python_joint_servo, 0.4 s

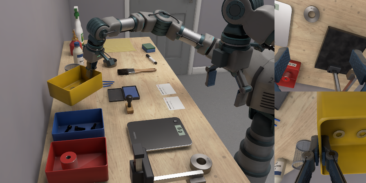R joints 127 41 -119 63 -83 89 -102, 637 -425 146, 15 -26 -95, 87 49 0, 2. L joints 130 31 -80 90 -59 115 -112, 433 134 301, 0 0 -100, 0 100 0, 96. Torso joints 271. Base. Camera 869 533 637, -37 -77 -51, -90 43 1
right.servo_j([2.217, 0.708, -2.083, 1.107, -1.453, 1.560, -1.782])
right.gripper.move(0.002)
left.servo_j([2.266, 0.546, -1.403, 1.563, -1.027, 2.010, -1.956])
left.gripper.move(0.096)
torso.move(0.271)
base.move(0.000, 0.000, 0.000)

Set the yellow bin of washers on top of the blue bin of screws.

right.servo_j([2.174, 0.644, -2.023, 1.060, -1.441, 1.495, -2.038])
right.gripper.move(0.000)
left.servo_j([2.266, 0.547, -1.403, 1.564, -1.027, 2.010, -1.955])
